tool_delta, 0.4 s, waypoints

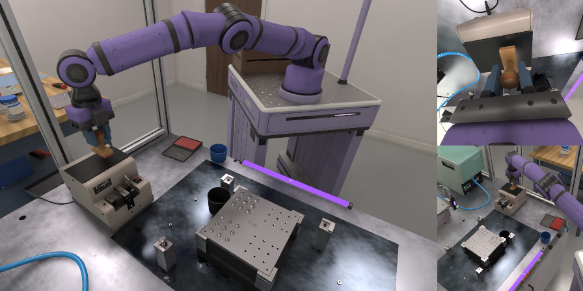R -325 354 558, 0 100 0, 56 0 83, 30. Camera 573, 1 56 83, 100 -1 0

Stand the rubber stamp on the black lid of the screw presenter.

R501500502500500500492
